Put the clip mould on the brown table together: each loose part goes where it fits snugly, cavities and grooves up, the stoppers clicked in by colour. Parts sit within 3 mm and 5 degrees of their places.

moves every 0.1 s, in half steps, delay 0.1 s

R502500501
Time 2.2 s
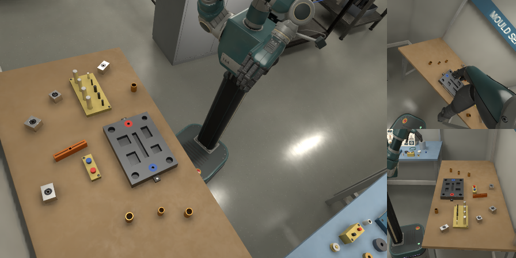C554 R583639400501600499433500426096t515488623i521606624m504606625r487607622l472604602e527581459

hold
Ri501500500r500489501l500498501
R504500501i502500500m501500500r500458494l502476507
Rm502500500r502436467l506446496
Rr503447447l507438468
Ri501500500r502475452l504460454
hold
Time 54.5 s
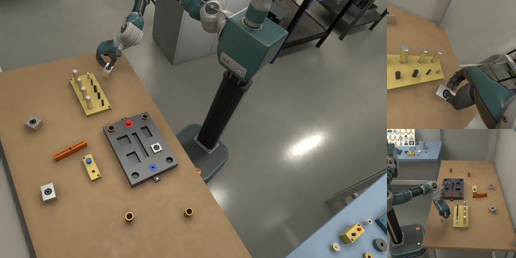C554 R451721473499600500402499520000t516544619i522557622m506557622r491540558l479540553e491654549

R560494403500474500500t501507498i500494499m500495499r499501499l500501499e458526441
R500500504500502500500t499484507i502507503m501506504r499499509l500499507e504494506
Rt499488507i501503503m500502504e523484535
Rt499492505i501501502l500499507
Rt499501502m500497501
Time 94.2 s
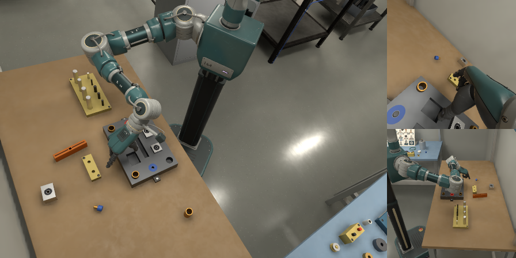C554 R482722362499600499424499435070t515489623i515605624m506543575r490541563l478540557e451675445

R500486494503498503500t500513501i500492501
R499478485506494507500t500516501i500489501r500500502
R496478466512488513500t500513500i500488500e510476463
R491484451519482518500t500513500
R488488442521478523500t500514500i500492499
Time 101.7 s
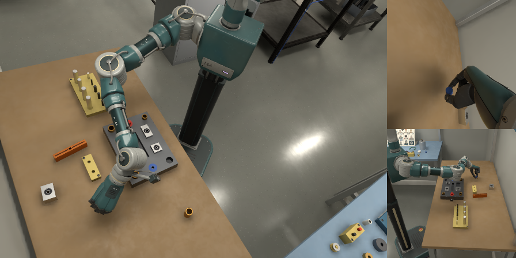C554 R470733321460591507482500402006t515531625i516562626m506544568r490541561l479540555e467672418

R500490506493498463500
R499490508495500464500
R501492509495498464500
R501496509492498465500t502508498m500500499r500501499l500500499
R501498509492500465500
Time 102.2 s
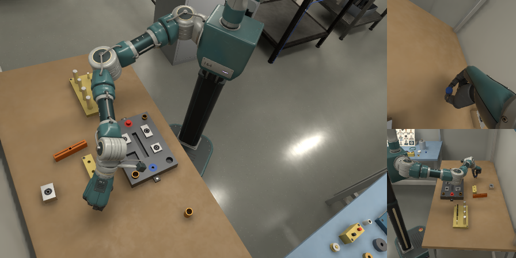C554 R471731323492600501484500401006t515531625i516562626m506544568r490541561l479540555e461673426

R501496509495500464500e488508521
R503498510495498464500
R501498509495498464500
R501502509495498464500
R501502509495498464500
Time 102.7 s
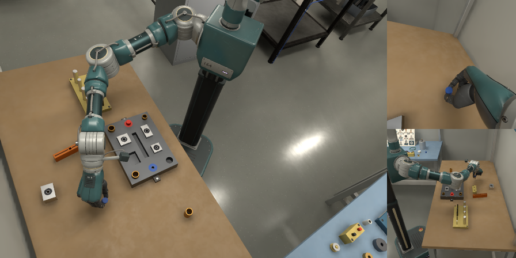C554 R472731324525597496484500401006t516531625i516562626m507544567r490542560l479540554e458677432

R501504509495500464500
R501506509493500463500
R501510509494498466500
R502514505496498477500
R505516504
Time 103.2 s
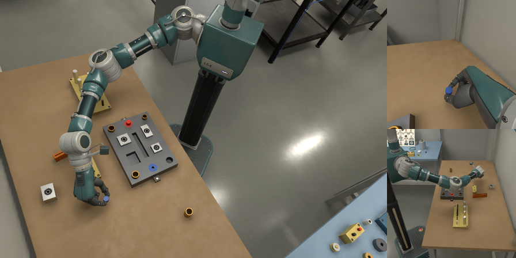C554 R472733326554584492486500401006t516531625i516562626m507544567r490542560l478540554e459684436

R506512502t500508498
hold
hold
hold
hold
R502500501501500498500
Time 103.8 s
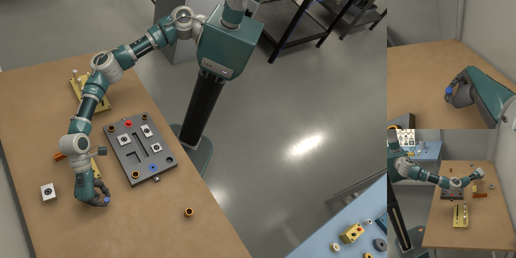C554 R473735326556583492486500401006t516531625i516562626m507544567r490542560l478540554e460687435

R499506502501500492500
R499510504501500487500
R499512504500500489500
R499510502500500494500
R502508501
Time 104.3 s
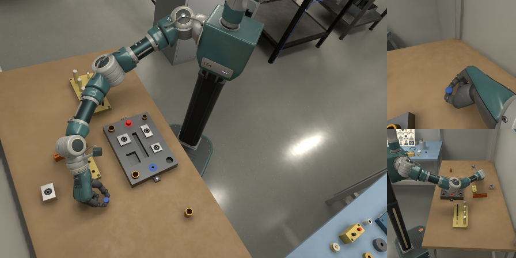C554 R472737326562578492486501401006t516531625i516562626m507544567r490542560l478540554e462689434

R504506501
R504506501
R501504503
R501504503
R504506501
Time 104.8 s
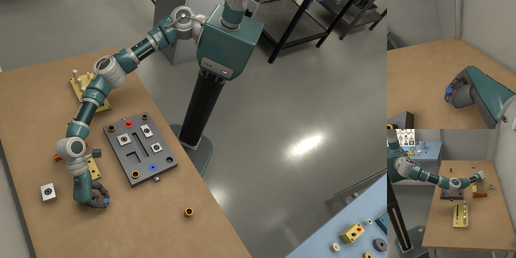C554 R472739326562578492486501401006t516531625i516562626m507544567r490542560l478540554e463690433

R504498501
Rt499508498
hold
hold
hold
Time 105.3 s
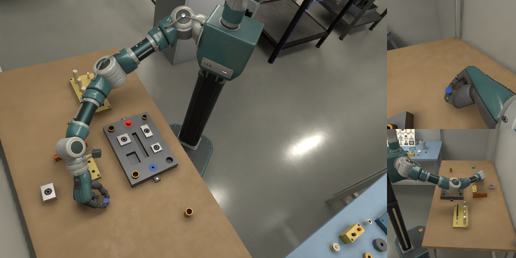C554 R472739326562578492486501401006t516531625i516562626m507544567r490542560l479540554e463690433

hold
Rt500506499i501492498
Rt500503499i501497499
Rt500499500i500501500
hold
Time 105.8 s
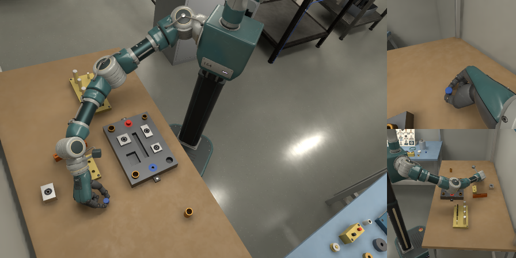C554 R472739326562578492486501401008t516530625i516562626m507544567r490542560l478540554e463690433

Rt500499500i499502500
Rt500498500i499502500
Rt500496500i499505500
Rt500492499i500509499m500500502r500499503l500500502
Rt500495499i500507499m500501503r500498503l500499504
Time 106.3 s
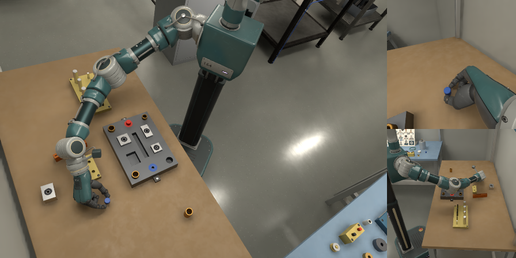C554 R472739326562578492486501401013t516527625i515566626m507544567r490542560l478540554e463690433

Ri500504499m500501504r500498503
Rm500500502r500499503l501499503
Ri500499500m500500502
Rm500500502l500500502
R501494503r500501502
R499488502
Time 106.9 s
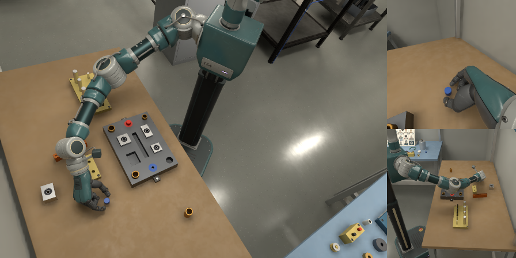C554 R472739326562578492486501401020t516523624i515571625m507544572r490540565l479539559e463690433

R495478502m500499501
R490472503
R485460505m500499501
R483452506
R488462504
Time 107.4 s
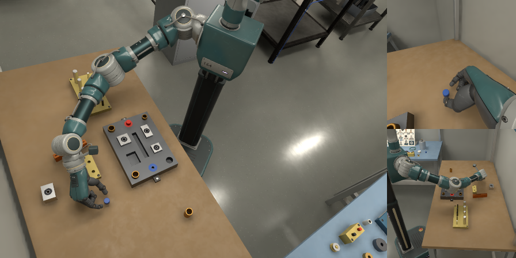C554 R469734327562578492486501401019t516523624i515571625m507543574r490541566l478539560e461687434

hold
hold
hold
hold
R503488503500500506500
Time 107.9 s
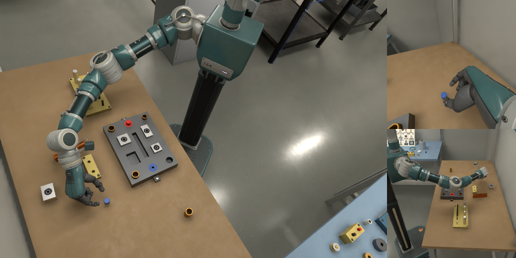C554 R467729327562578492486501401019t516523624i515571625m507543574r490541566l478539560e460685434

R505480504501500513500
R506476502502500522500
R508480501503500531500
R509480499505500538500
R511482500505500538500
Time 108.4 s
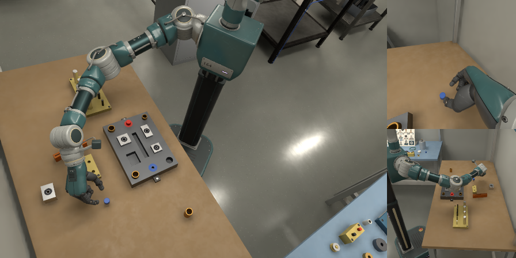C554 R467726327550587493485501401019t516523624i515571625m507543574r490541566l478539560e457681436

R508484501505500536500e492464493
R507486503505500536500
R510484502505500538500
R511488500505498536500
R509492499503498531500
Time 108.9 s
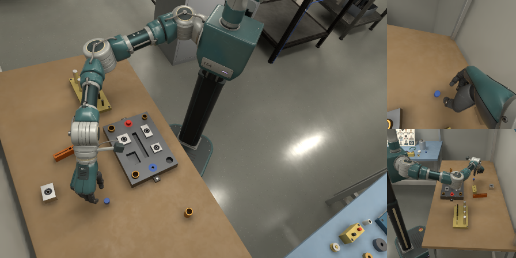C554 R468722327518598498485500401019t516523624i515571625m507543574r490541566l478539560e455672435

R506498500502500524500
R505502504501500513500
R504500501
hold
hold
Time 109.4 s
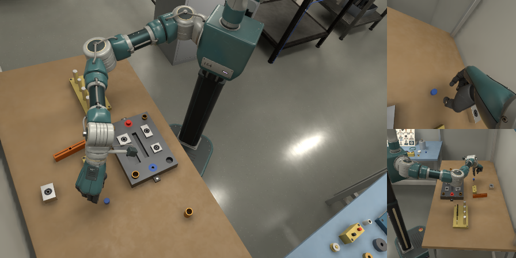C554 R468722327500600500486500401019t516523624i515571625m507543574r490541566l478539560e456670433

hold
Rt499497501i500505501m499500504
Rt499486502i500517502m499504521
Rt499474501i503524501m498524543
Rt500470498i507527498m499554546
Rt501477497i506520497m499554530
Ri506512497m502541509
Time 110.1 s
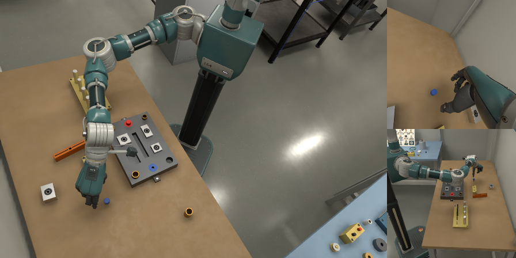C554 R468722327500600500486500401064t514500626i518594627m504564616r490541566l478539560e456670433

Rm502519500
hold
R504496501t500502501i501498501m501496500
R510490502t500508501i500493500m500488500
R519488501t500511501i500490500
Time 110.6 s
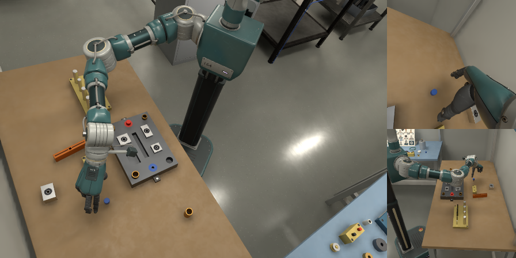C554 R468722327500600500486500401096t515488623i524602625m506605625r490541566l478539560e456670433

R528500500501502503500t500514501i500490499m500488500
R532520499i500490500m500488500
R526542499500502500500i500489500m500488500
R513552501t499503498i500488500m500488500
R504546501t499507499i500489500m500488500e507514494
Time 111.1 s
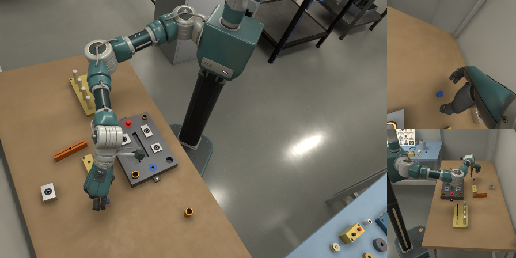C554 R474725326500600500485500401066t516504625i523586626m506585625r490541566l478539560e457672431

R504530501t500510500i500488500m500489500
Rt500511500i500495500m500495500
R504504501t500511500i500495500m500496500
Rt500510500
Rt501507499i500493499m500494499r500500499l501500499
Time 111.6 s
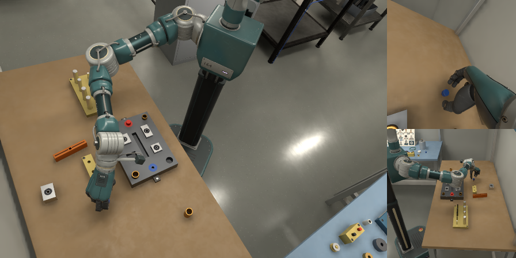C554 R474732326500600500484500401039t515518624i523572626m506571625r490541566l478539560e458674431

Rt500501500i500499500m500499500l501500500
Rt500502500i500499500m500499500
Ri500502500m500502500
Rm500502500r500500501
R503500503
R501506503
R501516503
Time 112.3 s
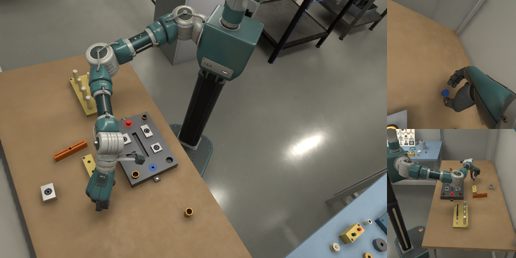C554 R474732327500600500484500401032t515523624i524570625m506570625r490541566l479539560e458674431

R502522501
R502524501t500503500i500498500m500497500
R502518501t500505500i500496500m500495500
R502510501
R504502501t500505500i500496500m500495500
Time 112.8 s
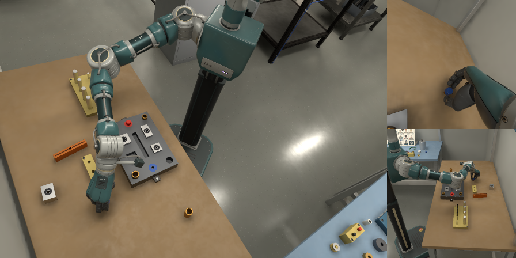C554 R474738327500600500484500401026t515527624i524568625m506567625r490541566l479539560e459677431

Rt500504500i500496500m500495500
Rt500504500i500496500m500495500
Rt500504500i500496500m500495500
Rt500504500i500496500m500495500
Rt499499500i500496500m500500499
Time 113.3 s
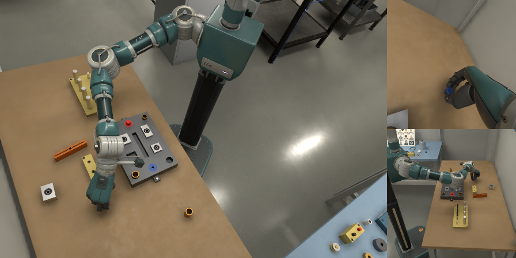C554 R474738327500600500484500401015t516531625i524562625m506561626r490541566l479539560e459677431

Ri500495500m500501499
Rt500507498i500499499m500496498r500500499
Rt502516496i499497499m500492498r500500497l500500498
Rt502514497i499499499m500494499
Rt502514496i499496498m499493497r500500497l501500497
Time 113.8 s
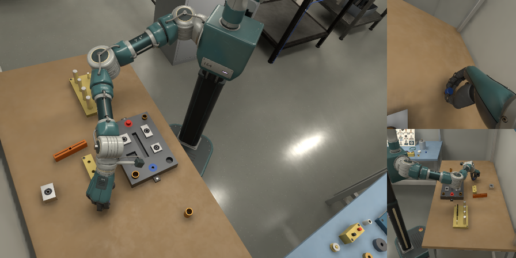C554 R474738327500600500484500401012t516533624i524561625m507561626r491541564l479539558e459677431

Rt501514495i499493497m499491496r499500497l501500497
Rt501515495
Ri499493498r500500497l500500498
Rr500500497l500500498
Rl500500498
Rr500501497l500501498
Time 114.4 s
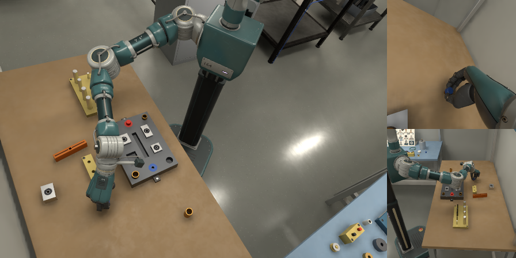C554 R474738327500600500484500401012t516533624i524560625m506560625r490540560l479539555e459677431

R502496501
R504484501500502500500
R505468504500504500500m500491496r500501498l500501498
R515450512500510500500
R528438523500518500500
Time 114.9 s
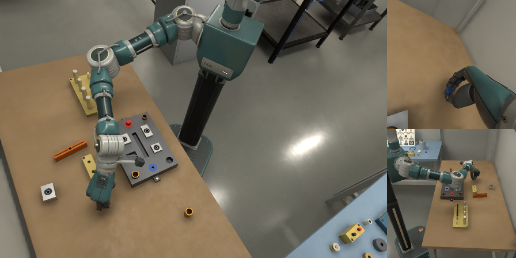C554 R474735327500600500483500401012t516533624i524560625m506560625r490541557l479540552e458676431

R546442541499524502500t500516495m499490496r499501499l500501499
R562456556499526502500t501518494i498492498l500501500
R574472565500526500500t501520493i498491497m499488495e491494512
R579484569500526500500t501521493r500501500e499502504
R582496572500528500500e503508499
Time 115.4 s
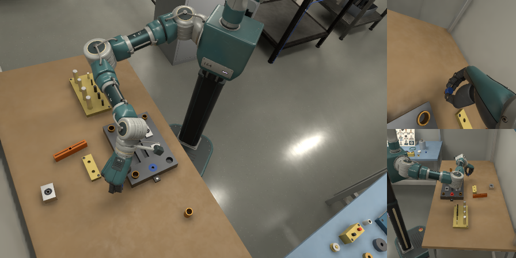C554 R488722339500600498461498408011t516533624i523560625m506560625r490543556l478542551e455673435

R582502572500528500500
R579506569502526501500
R573510562502524501500
R558514550502520501500
R543520538502514501500
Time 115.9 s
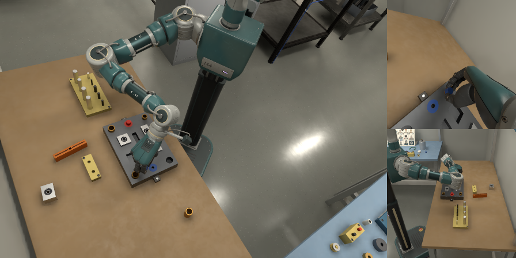C554 R506722355499600497442497418011t516534625i523560625m506560625r490543556l478542551e458677432

R526522523502508501500t501517493i499493497m500490495
R512522509t500514495i499494498m500491496
R506514502
hold
hold
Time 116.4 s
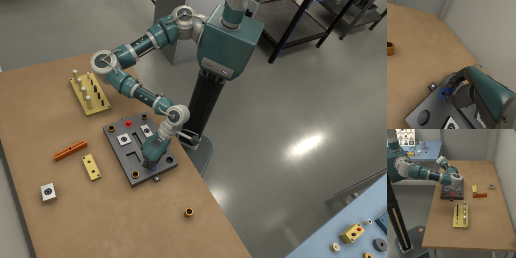C554 R511727360498600498437497423012t516533624i523560625m506560625r490543556l478542551e461681430

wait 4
R502500501
R504504501e498494499
R504508501
R502508501
R502508501
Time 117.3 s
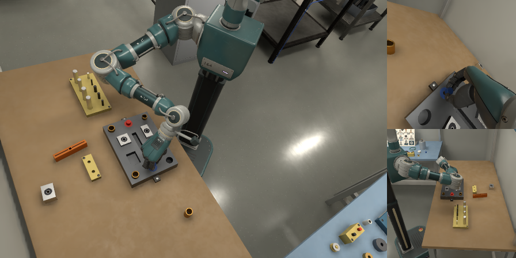C554 R512728360498600498437498423012t516533624i523560625m506560625r490543556l478542551e461681430

R502508501
R504510501
R504510501
R504510501
R504508501
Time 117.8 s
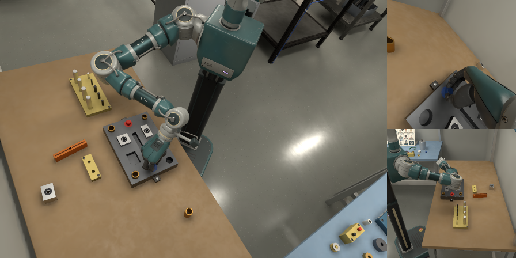C554 R512731360498600498437498423012t516533624i523560625m506560625r490543556l478542551e461682430

R504508501
R502508501
R502512501t499515495m500490495
R502514501t500517494i499493498m500489495
R503514503t500520493i499492497
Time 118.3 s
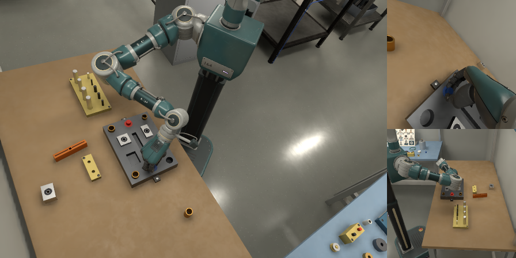C554 R512733360498600498437497423011t515533624i523559625m506559625r490543556l478542551e462683431

R503500499500500500500t500521493m500488495
R502500501
hold
hold
hold
